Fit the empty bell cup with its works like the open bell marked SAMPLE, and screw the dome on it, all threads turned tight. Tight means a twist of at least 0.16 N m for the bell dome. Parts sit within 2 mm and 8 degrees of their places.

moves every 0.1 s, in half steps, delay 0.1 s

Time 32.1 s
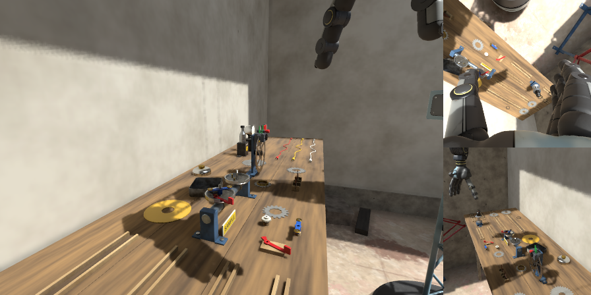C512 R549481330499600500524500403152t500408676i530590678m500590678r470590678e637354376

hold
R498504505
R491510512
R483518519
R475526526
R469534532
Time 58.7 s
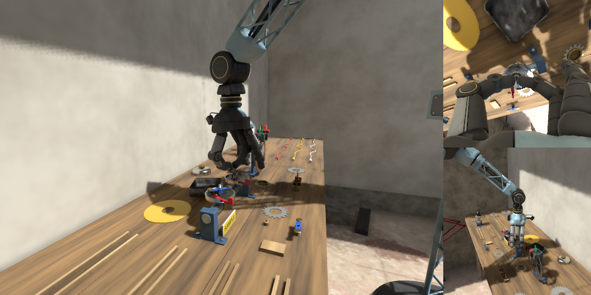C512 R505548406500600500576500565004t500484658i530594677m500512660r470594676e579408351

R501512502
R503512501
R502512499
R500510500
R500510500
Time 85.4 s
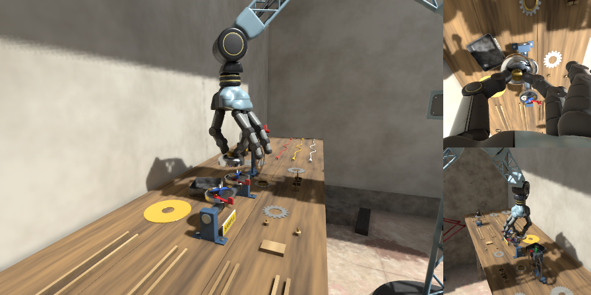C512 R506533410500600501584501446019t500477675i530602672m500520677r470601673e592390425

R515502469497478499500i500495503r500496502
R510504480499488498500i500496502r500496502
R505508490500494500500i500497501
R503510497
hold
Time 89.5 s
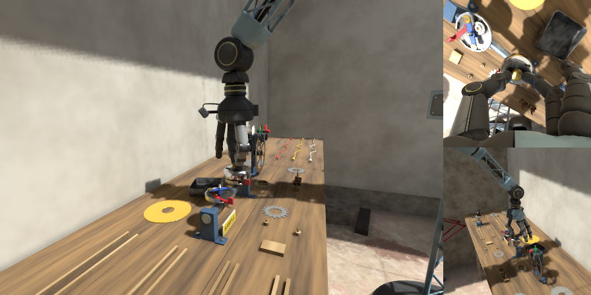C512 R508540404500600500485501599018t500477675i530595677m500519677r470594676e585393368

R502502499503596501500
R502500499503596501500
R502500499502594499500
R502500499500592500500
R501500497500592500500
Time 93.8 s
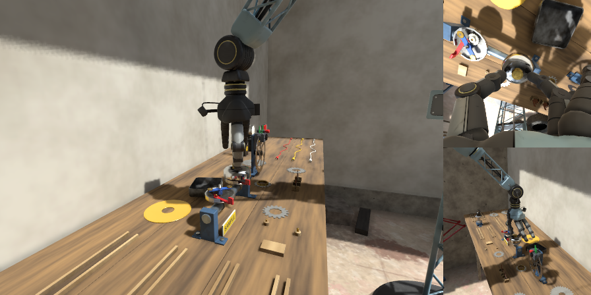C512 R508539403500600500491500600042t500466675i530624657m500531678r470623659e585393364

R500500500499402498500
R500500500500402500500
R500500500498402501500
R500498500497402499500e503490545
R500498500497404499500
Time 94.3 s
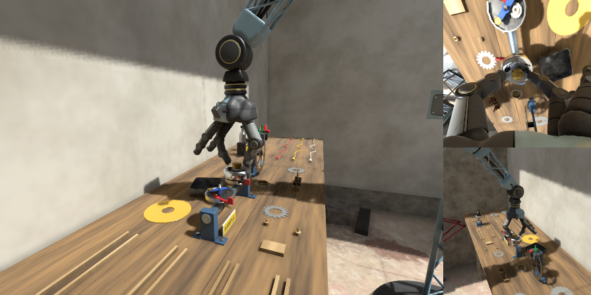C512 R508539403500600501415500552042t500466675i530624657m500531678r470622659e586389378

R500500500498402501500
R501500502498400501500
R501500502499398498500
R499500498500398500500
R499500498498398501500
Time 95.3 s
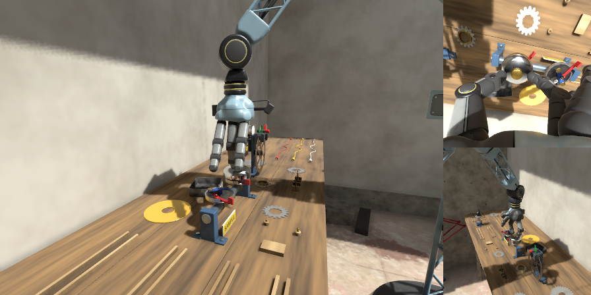C512 R508539403500600500483500401042t500466675i530624657m500531678r470622659e588387406

R500500500498402501500e505508543
R502502499500402500500
R502504499500402500500
R500504500497404499500t500501501m500497500r500502498
R501504502497410499500t500505501m500494500
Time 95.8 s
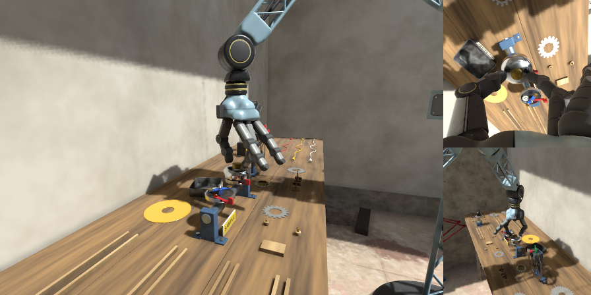C512 R509540404500600501571500429042t500466675i530624657m500531678r470622659e589390418

R501504502500422500500t500508500m500491500
R499502498501456502500t500511500m500489500
R499502498500486500500t500506500m500494500
R500502500t500505500m500493499
R500502500500510500500t500501500m500497499
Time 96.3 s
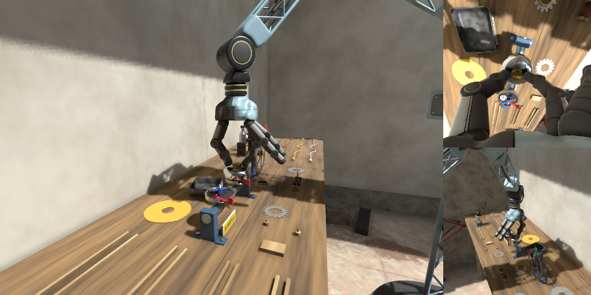C512 R509540404500600501598500478024t500475676i530624657m500523679r470621660e590393427

R500504500500542500500t500510497i500496503m500483494r500501499
R500504500500574500500t500517493i500493506m500472488r500497502
R500502500501590502500t500521491i500492506m500468485r500493505
R500502500503598501500t500519492i500492506m500471487r500493506
R500502500502602499500i500492506r500495503
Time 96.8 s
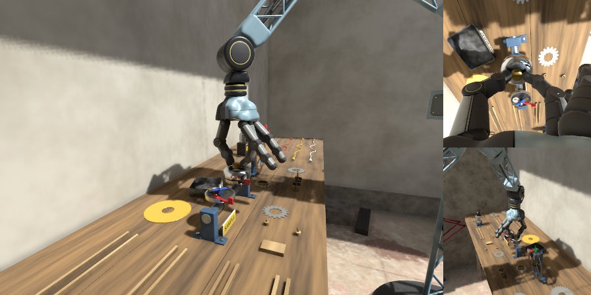C512 R509540404500600500577500437019t500477675i530619662m500520678r470615665e589391421

R497502499500600500500i500492505r500498501
R498502501502600499500t500518493i500492505m500472488r500497502
R498502501502602499500i500492505r500493504
R498502501503604501500i500493504
R498502501503604501500i500493504
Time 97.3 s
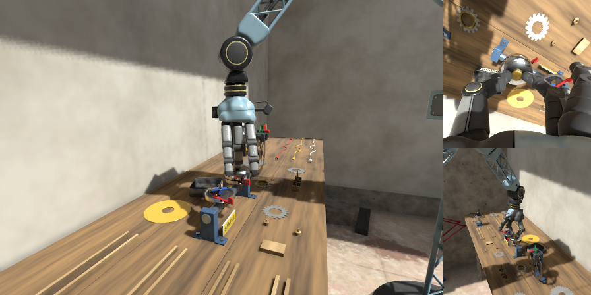C512 R508540404501600499493499400019t500477675i530607670m500520677r470607670e588388408

R498502501502604499500i500493504r500495502
R498502501502604499500
R500502500502604499500i500494503m500473488r500495502
R500502500502604499500r500495502
R501502502502604499500
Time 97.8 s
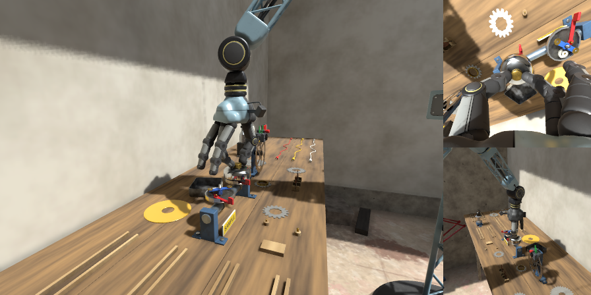C512 R508540403500600499413500451019t500477675i530598675m500520677r470599674e587388394

R501502502502602499500
R501502502502600499500
R500502500502600499500e493514439
R500502500502600499500
R502502499502598499500
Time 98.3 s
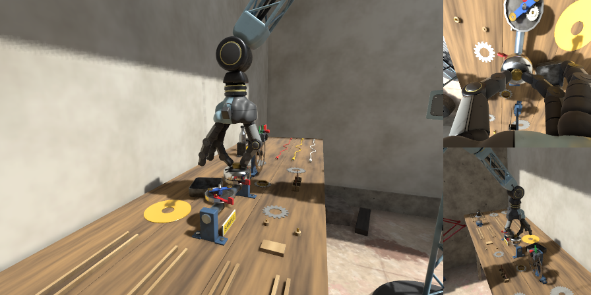C512 R508540404500600500411500545019t500477675i530595676m500520677r470595676e586389379

R502502499502598499500
R502502499500598500500
R502502499500596500500
R502502499500596500500
R502502499502594499500
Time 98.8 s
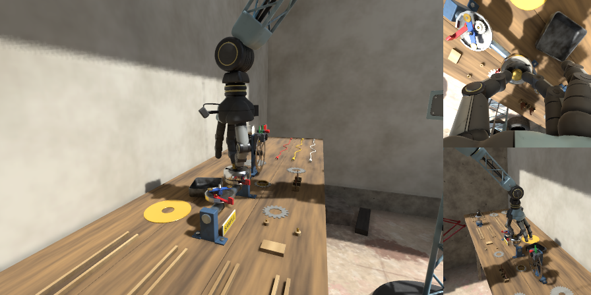C512 R508540404500600500483500599019t500477675i530595676m500520677r470595676e585393366

R502502499502594499500
R501502497500594500500
R501502497500592500500
R501502497500590500500
R501502497502590499500e496530453
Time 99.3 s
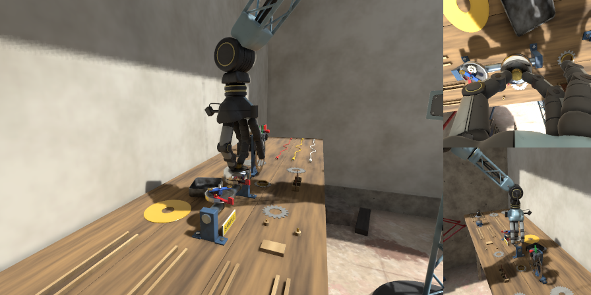C512 R508541403500600500567500574019t500477675i530595676m500520678r470595676e584399354

R502502499502586499500
R500502500501564502500
R500500500501530502500
hold
hold
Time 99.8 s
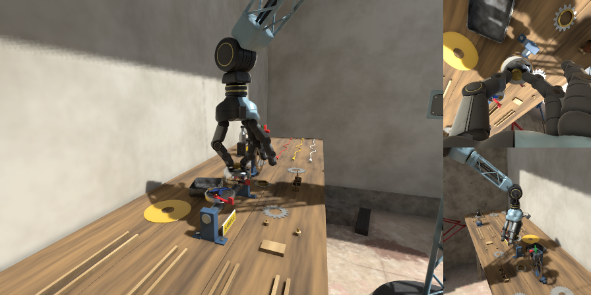C512 R508541403500600500598500520019t500477675i530595676m500520678r470595676e583405345

Rt500513495m500480492
Rt500505499m500493498
Rt500499500m500500501
Rm500501500
Rt500499500
Rm500500499
Rt500497499m500502499
Rt500492500i500510495m500507500r500510495
Rt500489500i500517491m500511500r500517491
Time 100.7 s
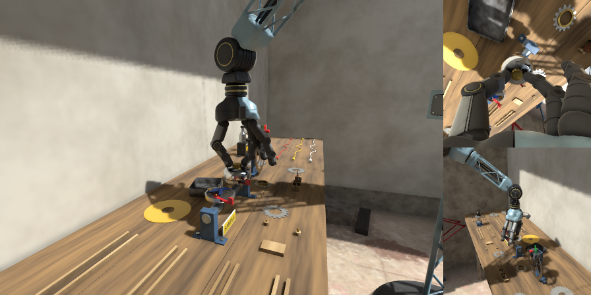C512 R508541403500600500598500520024t500475676i530595676m500523678r470595676e583405345

Rt500493500i500517490m500508500r500517490
Ri500516489m500504500r500516489
Rt500499500i500513490r500513490
R500498500500494500500i500510493r500510493
R500494500499466498500i500506495r500507495
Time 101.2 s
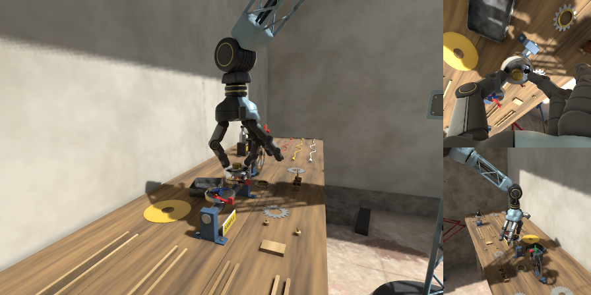C512 R508541403500600500598500520042t500466675i530618662m500532678r470618662e583405345

R500492500499432498500i500503497
R500494500498416501500r500501499e505474532
R500498500498412501500i500503497
R500500500500408500500i500503497
R500500500499406498500i500503497r500502498
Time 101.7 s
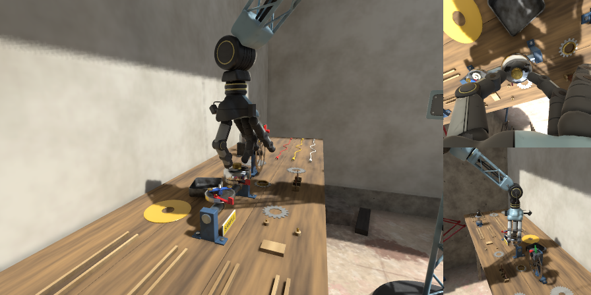C512 R508540403500600500569500572042t500466676i530619662m500532678r470623658e584400352

R500500500499406498500
R500498500498406501500i500503497r500503497
R500498500498406501500i500503497
R501500502497406499500
R500502500499404498500
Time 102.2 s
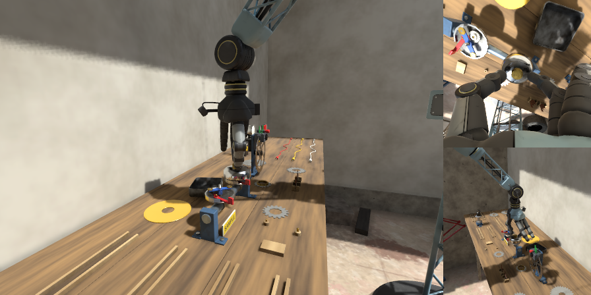C512 R508539403500600500486500599042t500466676i530617664m500532678r470622659e585393365

R500500500500402500500
R500498500498402501500i500506495
R500498500497402499500
R498500501497402499500
R500500500498402501500i500505496e505492543
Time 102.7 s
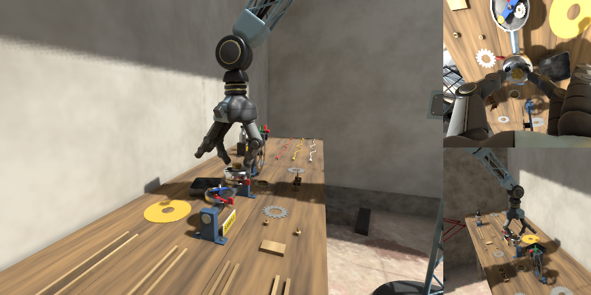C512 R508540403500600500412500547042t500466676i530617663m500532678r470622659e586389379

R500500500498402501500i500505496
R502500499500400500500i500505496
R501500502500398500500i500504496
R500500500497398499500
R500498500497398499500
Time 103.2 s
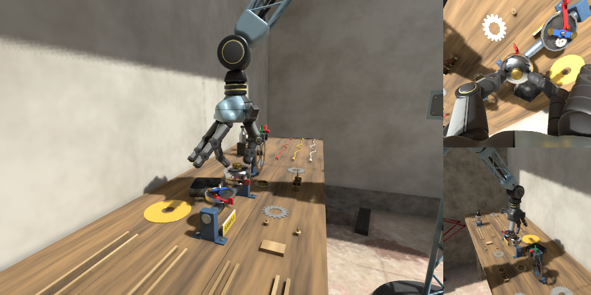C512 R508540404500600500411500454042t500466676i530623659m500532678r470622659e587387391

R500500500500398500500
R500500500500398500500
R500500500498398501500
R501500502497398499500
R503500501497400499500
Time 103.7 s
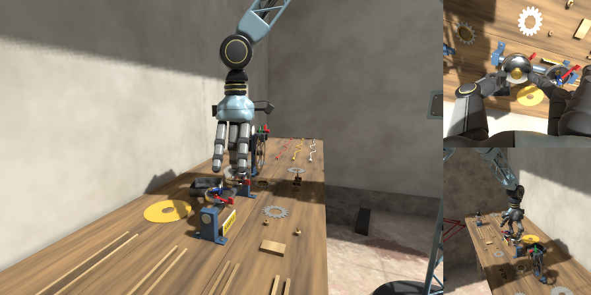C512 R508539404500600500489500401042t500466676i530624657m500532678r470622659e588388406

R502500499498402501500
R500502500498402501500
R500502500500402500500
R500504500500406500500t500502500m500498500r500502498
R502506499498412501500t500506500m500494500e501516540
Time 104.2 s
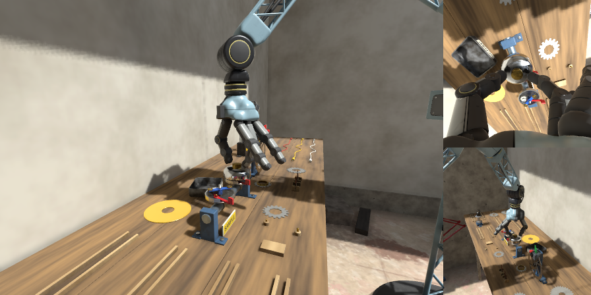C512 R508540404500600500575500434042t500466676i530624657m500532678r470622659e589391420

R501506502498432501500t500509500m500491500
R500502500500466500500t500511500m500489500r500503497
Rt500502499i500499501m500496499r500503497
Rt500510497i500495504m500483494r500501499
R500502500500518500500t500520492i500493506m500470486r500498502
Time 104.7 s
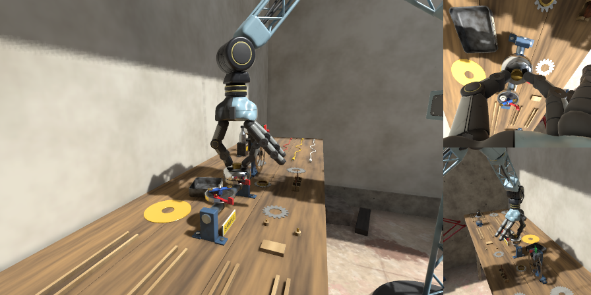C512 R509540404500600500597500478024t500475676i530624657m500523678r470621660e590393426

R500500500500550500500t500527488i500492506m500461480r500494504
R500500500500578500500t500525489i500492506m500463481r500493506
R500500500500592500500t500525489i500492506m500463481r500492506
R500500500502598499500i500492505r500492505
R500500500502598499500i500492505r500493505
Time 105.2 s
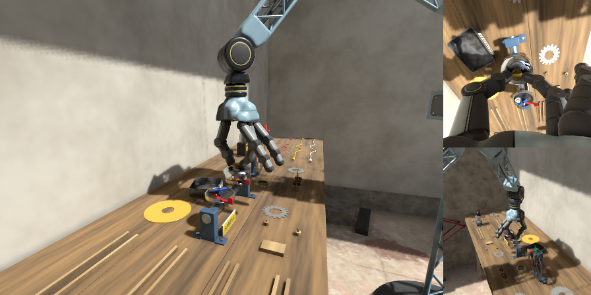C512 R509541404500600500573500432018t500478674i530614665m500519676r470613667e589391419

R500500500502598499500i500492505r500495503
R500500500500600500500i500492505r500495503
R500500500500602500500i500492505r500498501
R500500500502602499500i500491504r500497501
R498502501502602499500
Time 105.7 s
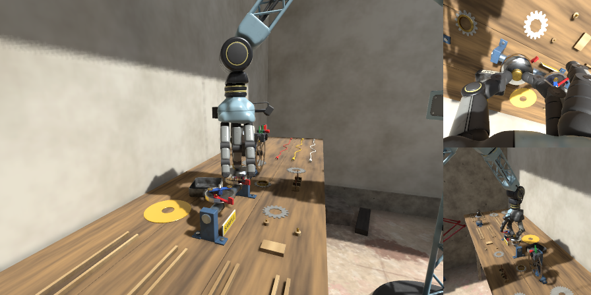C512 R508541404500600499486499401018t500478674i530601673m500519676r470604672e588388406

R500500500502604499500i500496502r500496502
R500500500503604501500r500495502
R500502500503602501500
R500500500502602499500r500496502
R500500500500602500500r500497501
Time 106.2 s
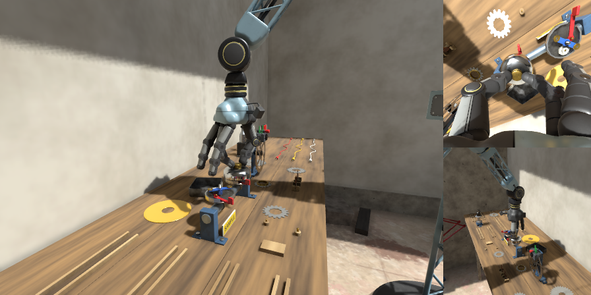C512 R508541404500600500410500457018t500478674i530595676m500519676r470598675e587388392

R500502500502600499500
R500500500502600499500e494510441
R500500500502598499500
R500500500503598501500
R500500500503598501500
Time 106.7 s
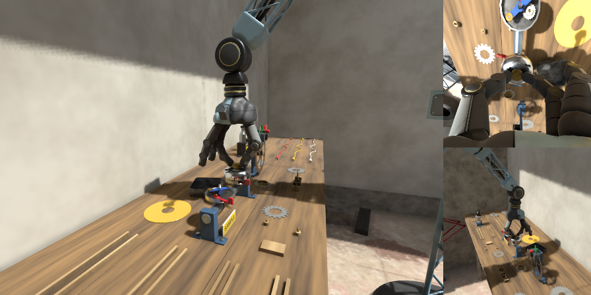C512 R508541404501600500413501550018t500478674i530595676m500519676r470595676e585390377

R502500499500598500500
R502500499500598500500
R500500500502596499500
R502500499503594501500
R502500499503594501500
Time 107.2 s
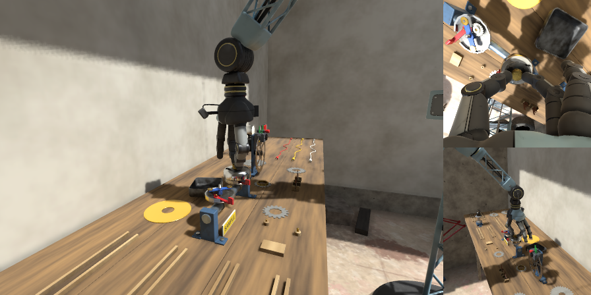C512 R508541403501600500489500599018t500478674i530595676m500519676r470595676e584394364

R502500499500594500500
R502500499500594500500
R502500499502592499500e496530448
R502500499502590499500
R500500500502588499500
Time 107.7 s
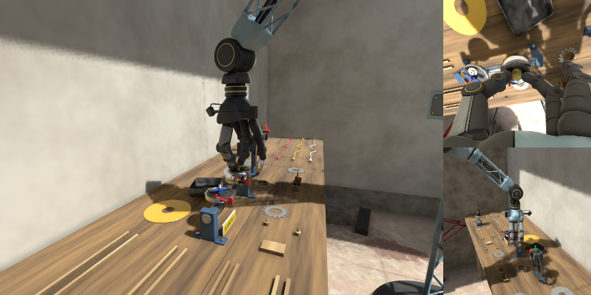C512 R508541403500600500571500571018t500478674i530595676m500519676r470595676e583401352

R500500500501584502500
R500500500501554502500
R500500500500520500500
hold
hold
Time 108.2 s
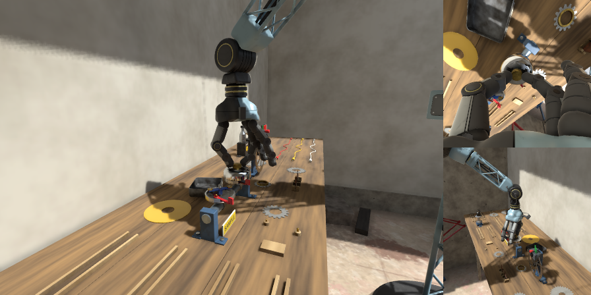C512 R508541403500600500598500520018t500478674i530595676m500519676r470595676e583406345

Rt500515494m500476490
R500498500t500503499m500496499
Rt500499500m500501500
hold
Rt500499500
Rm500500499
Rt500496500m500503500
Rt500491500i500513493m500509500r500513493
Rt500490501i500517491m500509501r500520489
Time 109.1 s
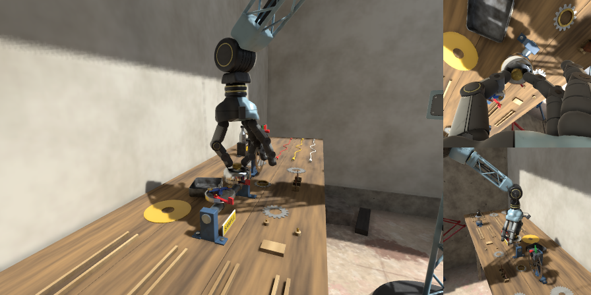C512 R508541403500600500598500520024t500475675i530595676m500523677r470595676e583405345

Rt500494501i500520487
Ri500516489r500514490
Ri500513490r500512491
R500498500500488500500i500508493
R500494500500458500500r500506495
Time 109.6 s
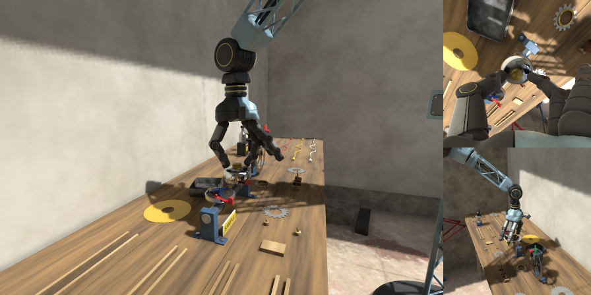C512 R508541403500600500598500520041t500467676i530621661m500531678r470619662e583405345

R500494500500430500500i500503497
R500496500500416500500i500503497e504476530
R500498500499410498500i500503497r500503497
R502500499499408498500i500503497
R500500500498406501500i500503497
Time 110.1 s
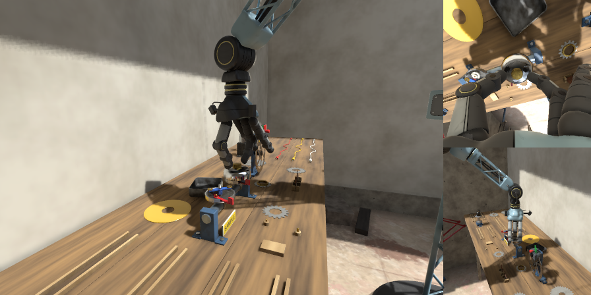C512 R508540403500600500567499575041t500467676i530619662m500531678r470622660e584400352

R500500500498406501500i500506494
R500498500499406498500
R500500500499406498500
R498500501498404501500
R499500503498402501500
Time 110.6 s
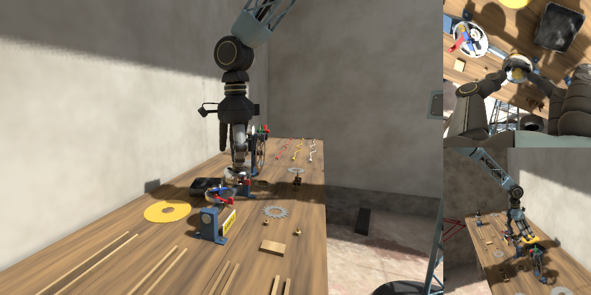C512 R508540403501600500482500598041t500467676i530619662m500531678r470622659e585393365

R500500500497402499500e503486544
R500500500499402498500
R500500500500402500500
R501498502498404501500
R500498500497404499500
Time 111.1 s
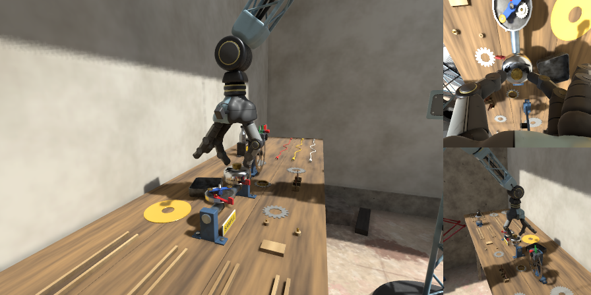C512 R508540403500600501410500543041t500467676i530619662m500531678r470622659e586390377

R500500500497402499500
R500502500498400501500
R503500501498400501500
R502500499500398500500
R499500498500398500500
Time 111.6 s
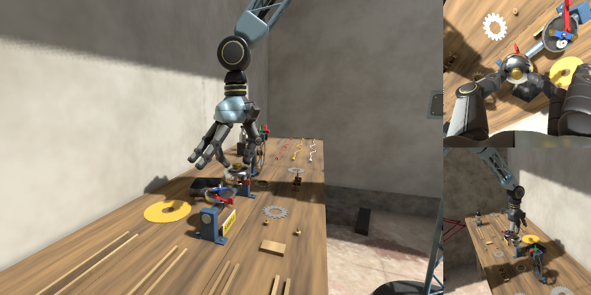C512 R508540404500600500412500452041t500467676i530619662m500531678r470622659e587387392

R500500500497398499500
R501500502497398499500
R501500502498398501500e505504545
R502500499500400500500
R502500499500400500500
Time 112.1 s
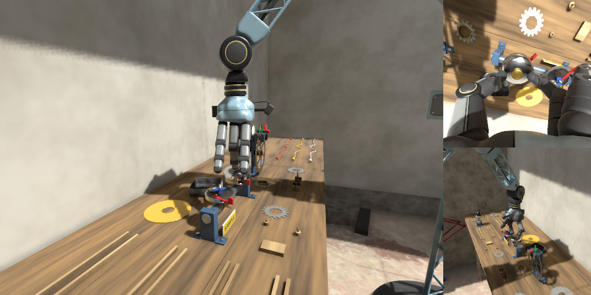C512 R508540404500600500492500400041t500467676i530619662m500531678r470622659e588388406

R501502502498402501500
R501504502497404499500t500501500r500503498
R500506500500410500500t500504500m500496500
R499506498498418501500t500508500m500493500
R500504500498448501500t500510500m500490500
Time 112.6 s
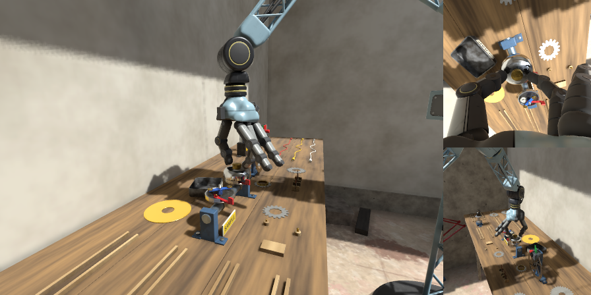C512 R508541404500600500575500434040t500468676i530619662m500531678r470624658e589391419

R501502502500482500500t500507500m500493500
Rt500502499i500505496m500493498r500498502
Ri500503497r500496504
R499502503500504500500i500502498r500495505
R499502503500528500500t500504499m500492498
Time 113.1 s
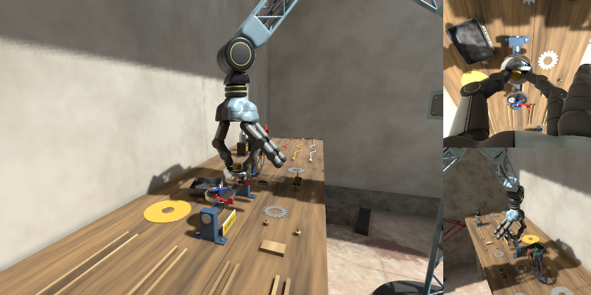C512 R509541404500600500588500453029t500474676i530620661m500526678r470623658e589392422

R500502500500560500500t500504499i500502499m500493499r500499501
R499502498502584499500t500505499i500502498m500493499r500499500
R499502498502596499500t500506499i500501499m500491498r500499501
R499502498503602501500t500507498i500498501m500490497r500498501
R499502498501604502500t500507498i500496503m500489497r500496503
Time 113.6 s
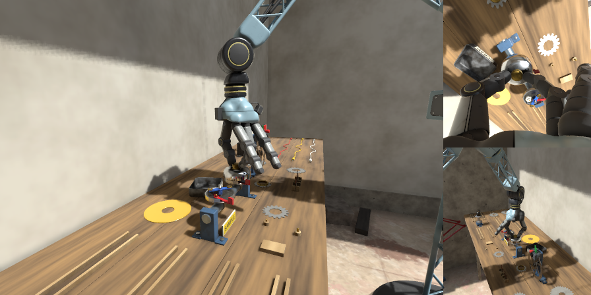C512 R509541404501600500549500413022t500476675i530619662m500522677r470619662e588390415

R498504501500604500500t500508497i500495504m500488496r500497502
R498504501502604499500t500509497i500495504m500487496r500495503
R498504501502604499500t500510497i500496503m500486495r500495503
R498504501502602499500i500498501m500485495r500496503
R498502501502602499500t500511496m500484494r500497502
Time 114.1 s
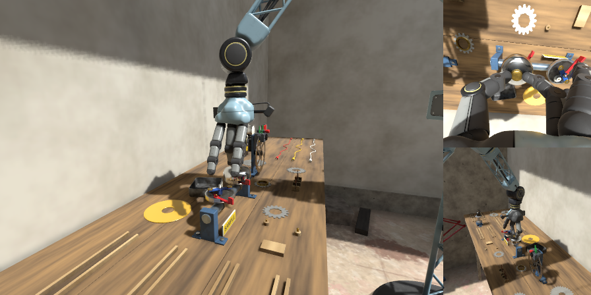C512 R508541404500600500455500411021t500477675i530613667m500520677r470613666e587388401

R498504501503604501500t500512496i500498501m500482494
R499504503503604501500t500513496i500497502r500497502
R501502502502602499500t500514495i500496502m500481493e493508439
R501504502502602499500t500515495i500497502m500479492r500498502
R500504500502604499500
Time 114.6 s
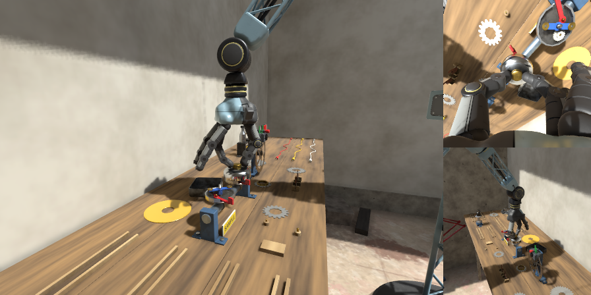C512 R508541403500600500401500487020t500477675i530609669m500520677r470609669e586389387

R501504502502604499500t500516494i500498501m500477491r500497502
R501504502502600499500i500497502m500476490r500498501
R501504502502598499500t500517493m500475489
R501502502502598499500t500518493i500497502m500474489r500498501
R502502499502598499500m500473488r500497501
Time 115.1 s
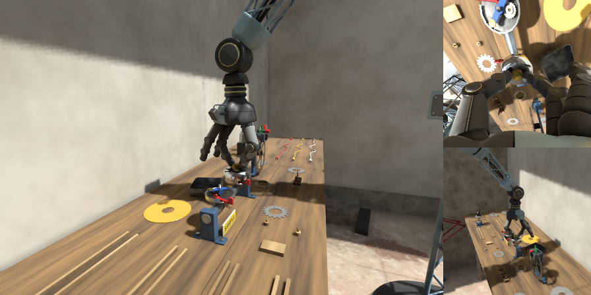C512 R508541403500600500432500573019t500477675i530606671m500520677r470606671e585392373

R502502499503594501500t500519492i500497501m500472487r500497502
R502502499501584502500t500520492i500497501m500471487r500497501
R502502499500564500500m500470486r500497501
R500502500500542500500t500521491i500498501m500469485r500497501
R502502499502528499500
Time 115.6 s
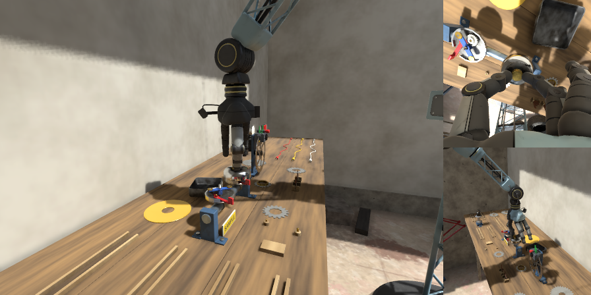C512 R508541403500600500506500600019t500478675i530601673m500520677r470601673e584396362

R502502499502526499500t500522490i500497502m500467484r500498501
R502502499500526500500t500523490i500497502m500466483r500497502
R502502499500526500500
R502502499500526500500t500524489i500497501m500464482r500497502
R502502499502526499500
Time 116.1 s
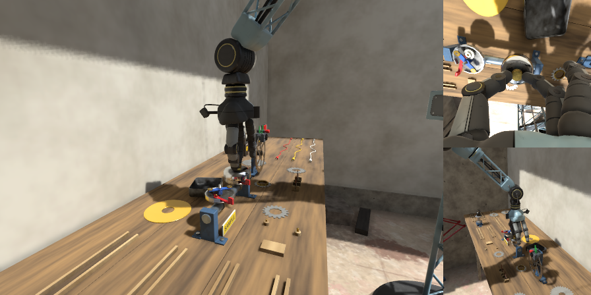C512 R508541403500600500531500595018t500478675i530598675m500520676r470598674e584397358

R502502499502526499500
R502502499500526500500i500499501r500498501e497512480
R502502499500522500500
R502502499500514500500
R502502499500510500500
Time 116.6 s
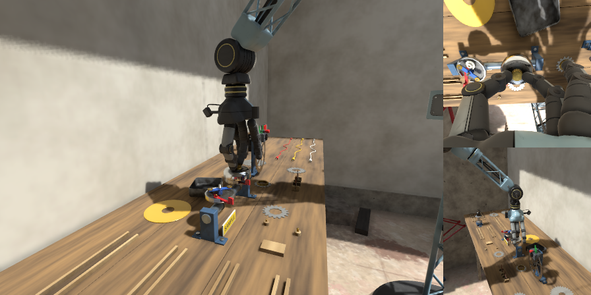C512 R508541403500600500552500585018t500478675i530596676m500520676r470596676e583399354

R500500500500498500500
hold
hold
R500500500500500500500
hold
Rt500514495m500479492
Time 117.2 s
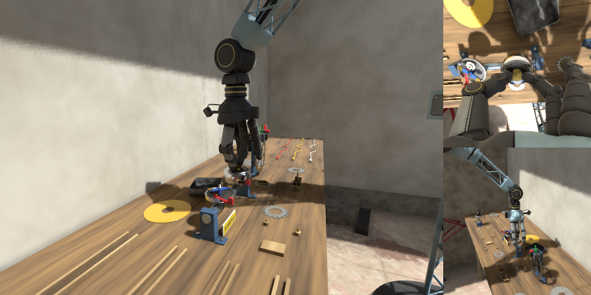C512 R508541403500600500552500585018t500478675i530595676m500520676r470595676e583399354

Rt500501500m500498500
Rt500499500m500501500
hold
Rt500499499m500500499
hold
Rt500496500m500503500
Rt500492501i500514492m500508501r500514492
Rt500491501i500517491m500509501r500517491
Rt500494501i500517490m500506501r500517490
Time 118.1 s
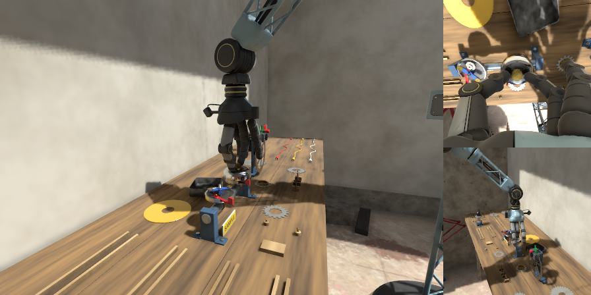C512 R508541403500600500552500585032t500472675i530602673m500527677r470602673e583399354

Ri500516489m500502501r500516489
Ri500511491r500512491
R500494500t500496500i500509492m500503500r500509492
R500484500t500493500i500505496m500507500
R500470500t500490500i500503497m500509500r500504496
